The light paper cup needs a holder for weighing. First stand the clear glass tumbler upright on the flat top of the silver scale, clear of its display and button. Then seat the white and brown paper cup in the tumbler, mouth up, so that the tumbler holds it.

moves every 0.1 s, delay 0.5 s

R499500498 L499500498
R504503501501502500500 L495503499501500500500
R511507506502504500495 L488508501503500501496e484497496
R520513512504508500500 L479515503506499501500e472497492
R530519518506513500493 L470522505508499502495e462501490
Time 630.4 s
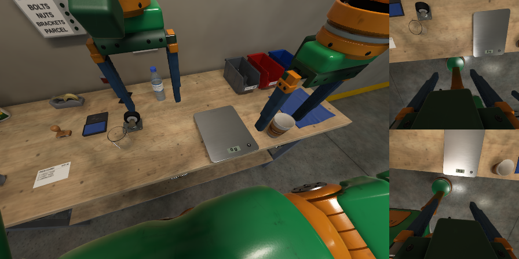C555 R540557294499600499596501528080e576514261 L477550299500600501596500528080e449514264

R537523522507515499500e521528497 L463526506509499503500
R540525524508516499495e516523491 L460527507510498503495
R541526524509517499500e513521489 L459529507511498503500
R541525524509517498495e512522492 L459530507511499503496
R540525524508517498500e508518494 L459529508511499504500
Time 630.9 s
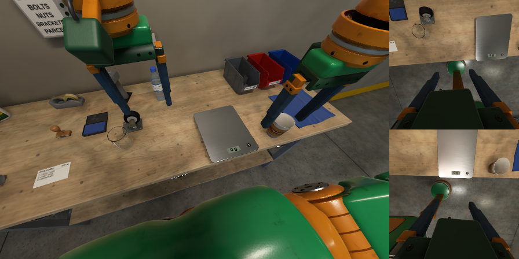C555 R547562298498600504598501519069e580518261 L470555301499600507596499528071e442513263

R541525525508517498495e505511493 L458528509511498504495
R542524525509517497500 L458528509511498504500
R544524524508516498495 L458530508510498504495
R544526523508516498500 L457530507510498504500
R542529523508516498495 L458529507511498504500
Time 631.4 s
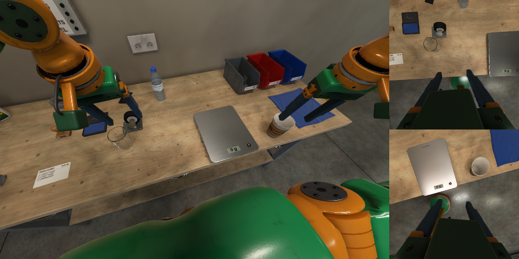C555 R569576312499599517599502490059e589532258 L449572306494596527595498530062e420519255

R537532522508516498500 L459530509511498504500
R532534520509517498500 L461531510510498504492
R525532516509516498500 L462533512510498504500
R516527510507514499500 L464534512511498504500
R509522505506511499500 L470532511511497504500
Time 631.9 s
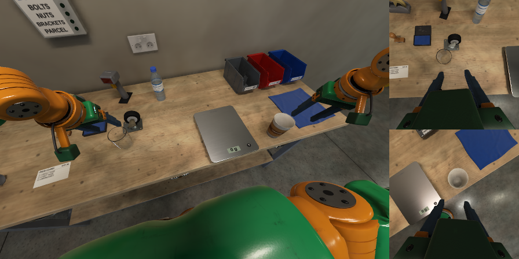C555 R593590326507596529592505461044e591537256 L427588311488588545594496533052e405531245

R505518503504508499500 L479530511511497504500
R502511501503505499500 L488524510509499504500
L494518507506500503500
R501500499 L497511504504499501500
hold
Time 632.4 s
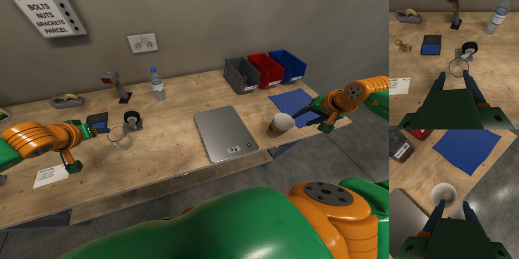C555 R606607334516591537578511439044e591542261 L408606318482577561594494534044e398544237

hold
hold
hold
hold
hold
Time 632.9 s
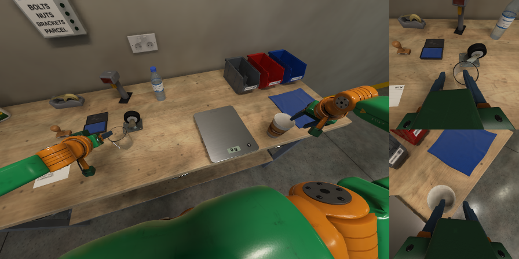C555 R607611335519590539575513435044e592543262 L404617323478569569593494535044e398552239

R499499498 L498500499
hold
R499499498 L499500498
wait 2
R500506500 L498506502
R500513501 L497514505
R501519503 L497520507
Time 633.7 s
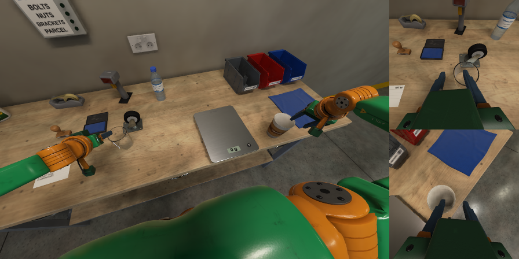C555 R607611335519590540575513435044e592543262 L403617323478569569593494536044e398552239

R502521504 L497522507499500501500
R502517504 L497518506
R502512502500500500500 L498512504500500500500
R501508499 L499508501
R500505498 L499505500
R500502498500500500500
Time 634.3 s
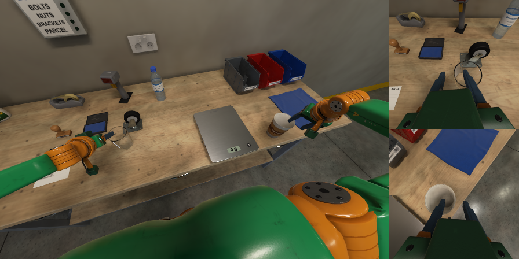C555 R608616336519590540575513435044e591545264 L403622325478569569593494536044e399554243

hold
R499499500
R499499499500500500461 L500500499500500500460
L500500499500500500460
L499500498500500500462
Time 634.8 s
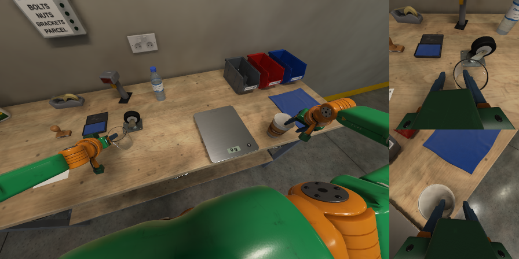C555 R609623338519590539575513435044e591549266 L402629328478569569593495536044e401558246

L499500498
hold
L499501499
R499499499500500500497
hold
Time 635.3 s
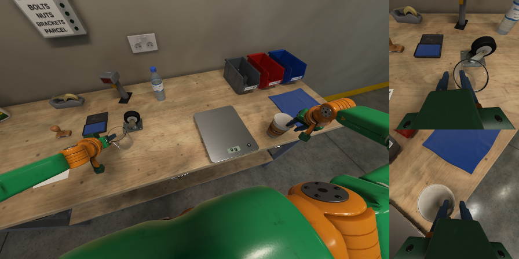C555 R609623338519590539575513435016e591549267 L402629328478569569593495536016e401558247

hold
R499500499500500500506
hold
hold
R499490499500499500500 L500493499500502500500
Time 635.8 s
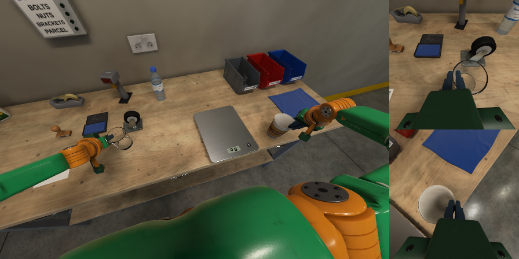C555 R608623338519590539575513435004e591549267 L402629328478569569593495536007e401558247

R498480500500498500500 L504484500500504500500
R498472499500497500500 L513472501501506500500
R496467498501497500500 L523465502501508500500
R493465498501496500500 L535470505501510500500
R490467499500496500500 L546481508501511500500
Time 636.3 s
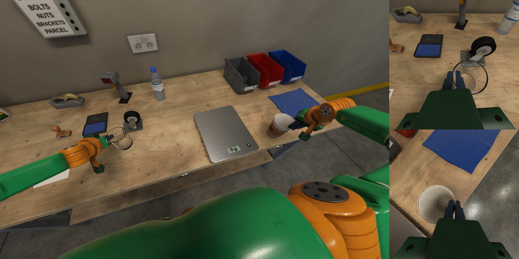C555 R608623338519590539575513435004e591549267 L402628328478569569593495535007e401558247

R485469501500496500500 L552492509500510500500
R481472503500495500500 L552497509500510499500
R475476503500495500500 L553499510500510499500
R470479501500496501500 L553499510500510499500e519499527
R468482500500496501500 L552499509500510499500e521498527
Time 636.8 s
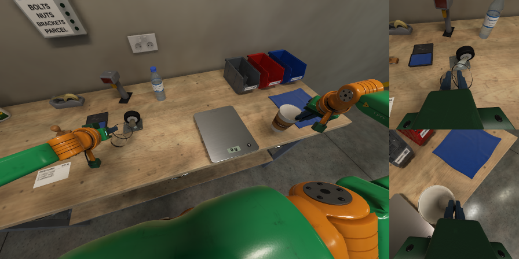C555 R606606338517590540579513439004e592544263 L414614330488569571597495522014e401551246

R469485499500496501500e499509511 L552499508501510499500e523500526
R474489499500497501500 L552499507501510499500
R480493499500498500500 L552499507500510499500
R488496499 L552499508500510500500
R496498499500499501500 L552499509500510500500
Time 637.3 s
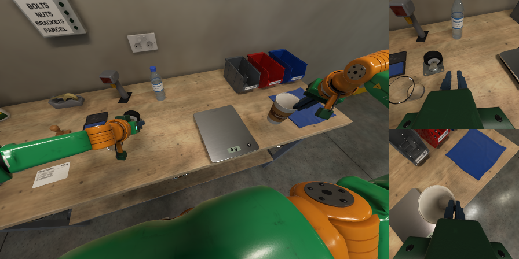C555 R594592339514590541583512445004e591543263 L442612336500570572600496504013e408549258

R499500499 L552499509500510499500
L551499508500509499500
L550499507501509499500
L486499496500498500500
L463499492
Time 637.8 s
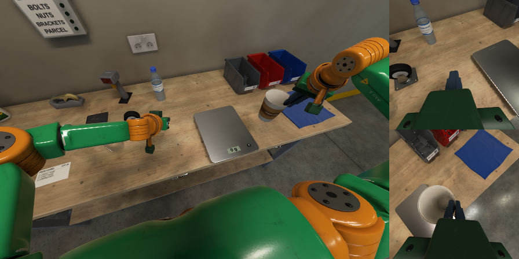C555 R584589339512590541585512449004e591548267 L471613341512570571599496487000e422550271

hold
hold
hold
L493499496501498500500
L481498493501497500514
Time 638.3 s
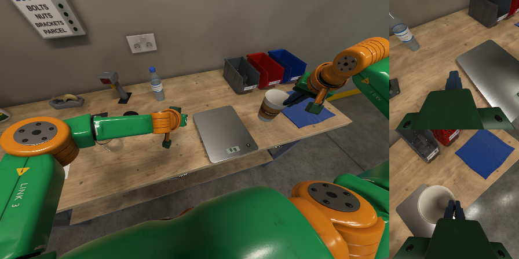C555 R583589339511591541585513449004e589548267 L481612343516571569598497480000e433551276

L465497488501495500509
L454497484501493499505
L448497483501491499500
R499499498 L448496483500491500506
L449495482500491501500
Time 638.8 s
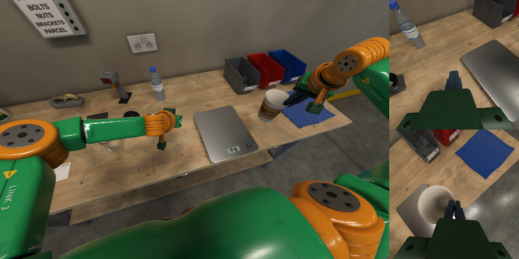C555 R583589340511591541585513449004e590548267 L479612342515570570598496482000e430551275

L449495481500491501506
L447494481501490500500
L446495482501490500506
L445496482501490500500e483496465
L445496483500491500507
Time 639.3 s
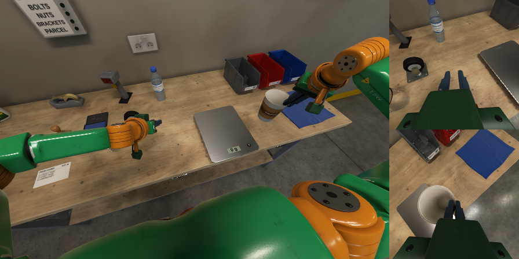C555 R584589340511590541585513449004e591548267 L455610334507569572600495495019e414549265

L446495482500491501500
L448495482501491501506
L447501485501490500500
L448508490501489500500
L458518496501489501500
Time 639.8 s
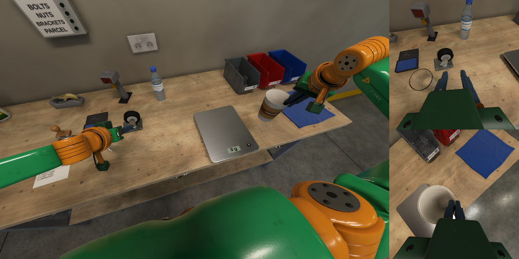C555 R584588340511591541585512449004e591547268 L427607325495568574599494511038e401547246

L471524501501489501500
L483522504500492501500
L492516505500495500500
L497509502
hold
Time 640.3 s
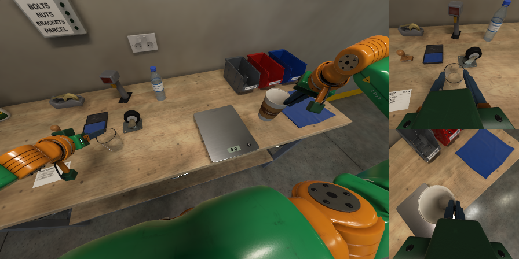C555 R584588340511590541585513449004e591548268 L400608319483566573596494528044e397550230

hold
hold
hold
hold
hold
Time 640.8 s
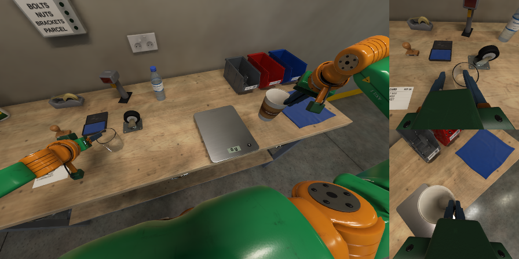C555 R584588340511590541585512449004e591548267 L393617321476566571593494537044e397553234

L500500499
hold
hold
L499506502
L497513505
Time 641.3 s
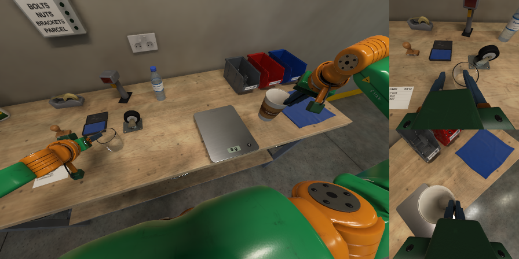C555 R584588340511590541585512449004e591548268 L393617321476566571593494537044e397553234

L495518508
L495520508
L495516506500499501500
L497511503
L498507502
L499504501
hold
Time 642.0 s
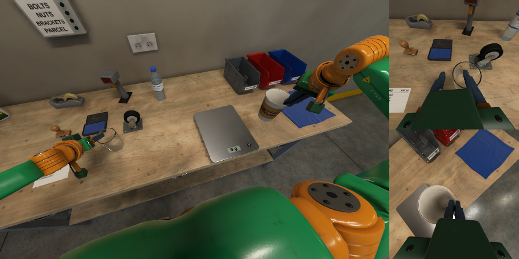C555 R584588340511590541585512449004e591548268 L392622324476566571593494537044e398555238

L500501499
L500500499500500500460
L500500499500500500460
L500500498500500500460
L500500498500500500477
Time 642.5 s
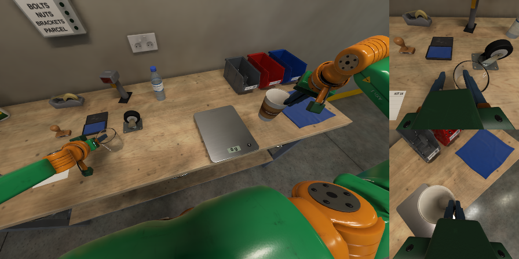C555 R584588340511590541585512449004e591548268 L391628326475566571592495538044e400558242

hold
hold
hold
hold
hold
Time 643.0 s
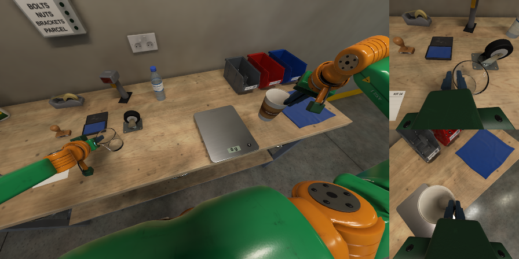C555 R584588340511590541585512449004e591548268 L391628326475566571592495538008e400558243

hold
L498500498
L498500497
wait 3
L502490499500502500500
L506480499500504500500e497492492
L516469501501507499500
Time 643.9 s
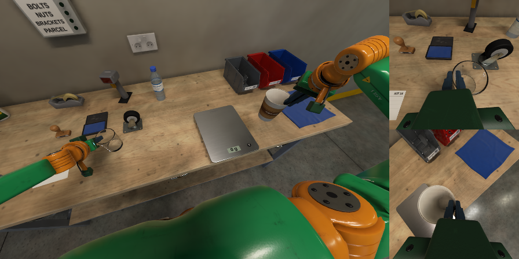C555 R584588340511590541585512449004e591548268 L390628326475566571592495538008e400558242

L528464504501509499500
L541471507501510500500
L551484510501511500500
L557493512501511500500
L558497511501510499500
L558498509501510499500
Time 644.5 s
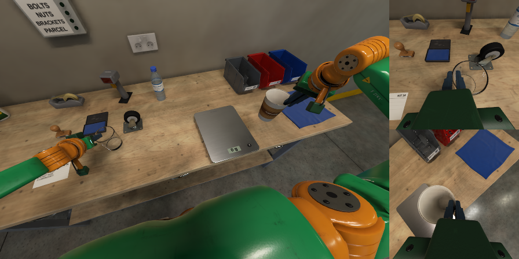C555 R584588340511590541585512449004e591548267 L394621326479567572594495532008e399555239

L559498508501511499500e515500529
L558499508500511499500
L555499509500510499500
L555498509501510499500
L555497509501510499500
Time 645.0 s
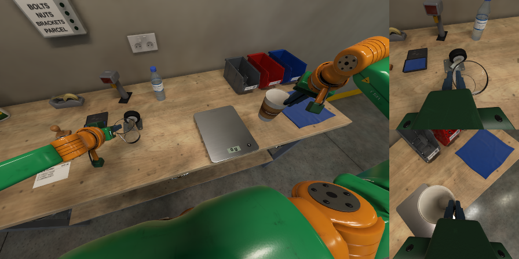C555 R584588340512590541585512449004e591548267 L420613331492566574599496515008e401553246

L555498508500510499500
L555498508500510499500
L556498508501511498500
L557498507501511498500
L556499507500510499500
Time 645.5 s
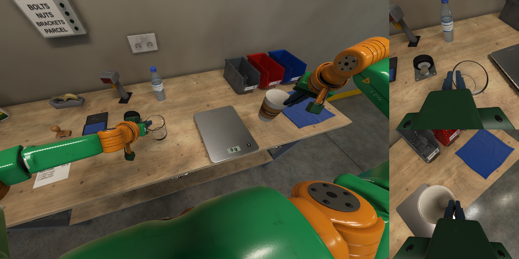C555 R584589340512590541585512449004e591548267 L451613337505566575600496497008e411554262

L556499509500510499500
L556499509501509499500
L554500508501509499500
L548504506500509499500
L539506505501508499500
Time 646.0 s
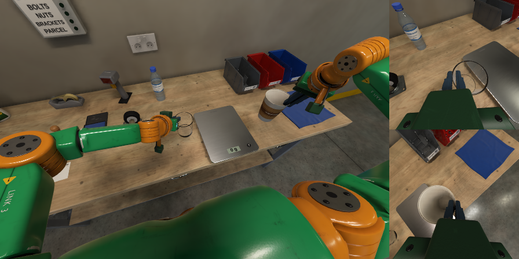C555 R584589339512590541585512449004e590548267 L481613342519566573598495479008e428556274

L526508502501507499500
L514508500501506499500
L505505499
hold
hold
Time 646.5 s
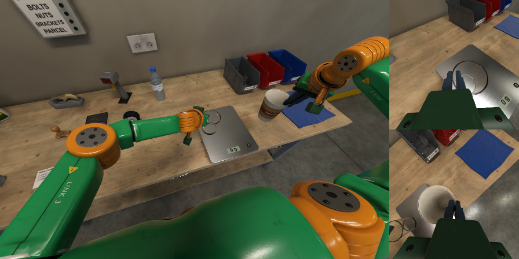C555 R583589339512590541585512449004e590548267 L510615348530567568593495463008e452559279

hold
L499501498
L499503497
L498504497
L498504497
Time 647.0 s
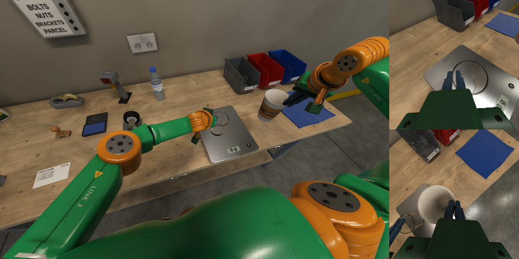C555 R583589339511590541585512449004e590548267 L518619349536566566590495456008e460562277

hold
hold
hold
L499501498500500500526
hold
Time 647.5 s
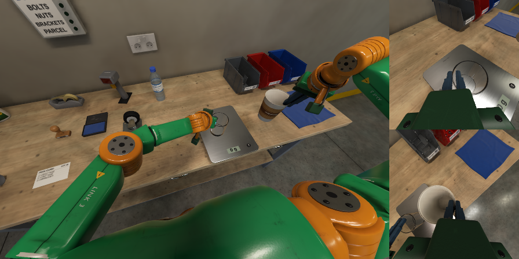C555 R583589339511590541585512449004e590548267 L518621349536566566590495456008e460563277

hold
L499499498
R498499498 L499497497
R491499498500499500500 L497490496
R482499499500498500500 L495481494
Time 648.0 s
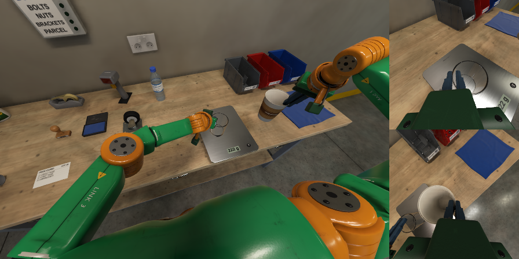C555 R583589340511590541585512449004e590548267 L518621349536566566590495456010e461564277

R469500499500497500500 L492470490
R459501499500496500500 L486462487
R452501500500495501500 L474467482
R449501502500495501500 L463477479500500500512
R448500501500495501500e477514532 L457486477
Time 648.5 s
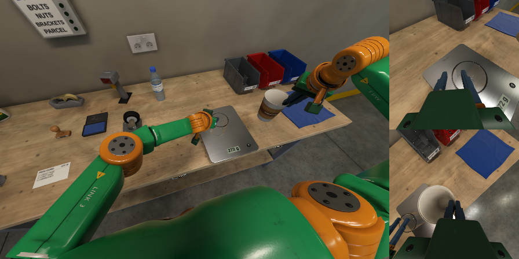C555 R582589339511590541585512450004e590548268 L518620349536566566590495456034e460563278

R450499500500494501500e478504527 L455493478499500500523
R457498499500495501500e481498521 L458495479
R465499498500496501500e484495516 L465496481499500500517
R475500498500497501500e488494511 L474497485
R483500498500497501500e491494508 L483498490
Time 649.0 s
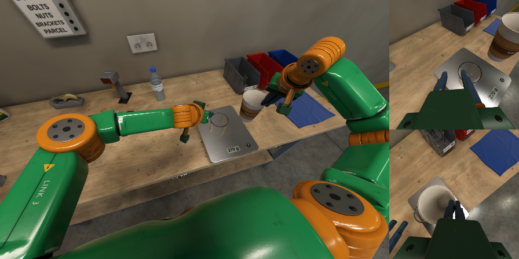C555 R560589341509590542589512456004e583557281 L507604342536566566590495456040e442551279

R491500499e496496504 L491499495
hold
hold
hold
R496506497
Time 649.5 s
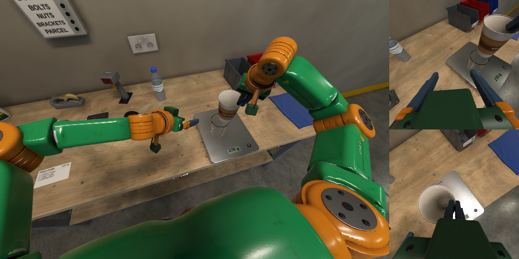C555 R540589341505591542592512462004e575558292 L488601332537565566590494456080e423547271

R494513497500500499500e499500501
R495518498
R497521499
R499521499
R500518499
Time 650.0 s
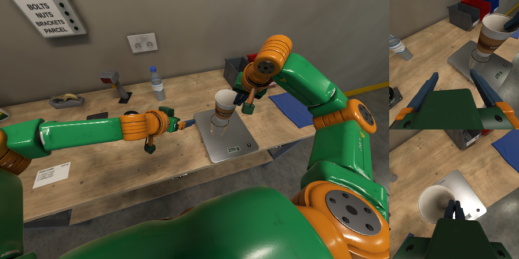C555 R537589341504591542592513464004e574556292 L486600331536566566590495456080e421546270

R500513498
R499509498
R499506498
R499505498
R499503499
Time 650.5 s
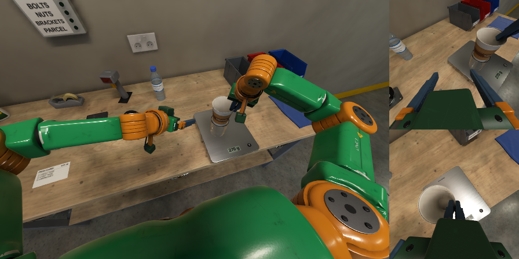C555 R536598341505591542593512464004e575558292 L486600332536566566590495456080e421546270

hold
hold
hold
R499499498500500500530
hold
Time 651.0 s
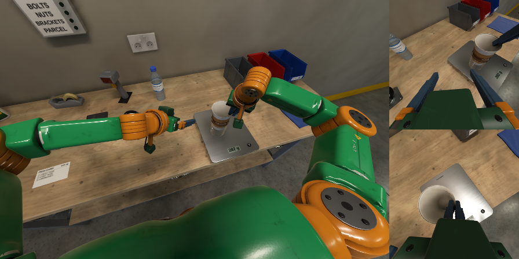C555 R536603341505591542593512464004e575559291 L486600332536566566590495456080e421546270

hold
hold
R500495498
R499486497
R500474494
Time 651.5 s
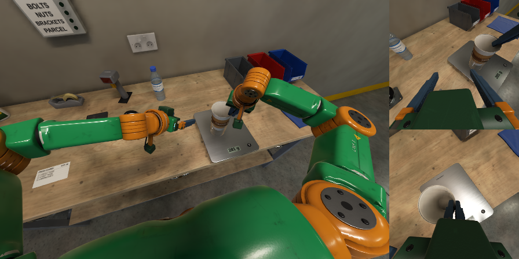C555 R536604341505591542593512464010e575559291 L486600332536566566590495456080e421546270

R503463491
R511462484500500500505
R522469474
R529479469499501500521
R530486470499501499500
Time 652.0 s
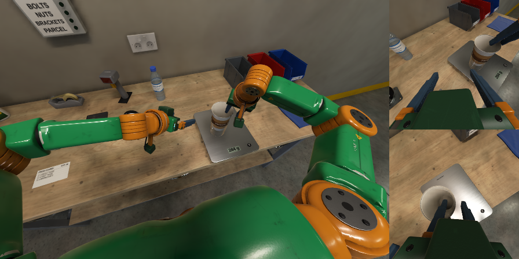C555 R536601341504591542592512464034e575559291 L486600332536566566590495456080e421546270

R525491476499500499521
R518494483
R511496489
hold
hold
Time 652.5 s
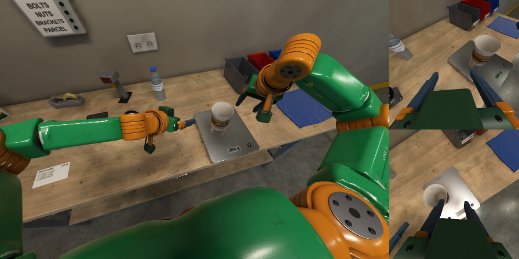C555 R544584331504590542592513464059e582552284 L486600331536566566590494456080e421546269

hold
hold
hold
hold
hold
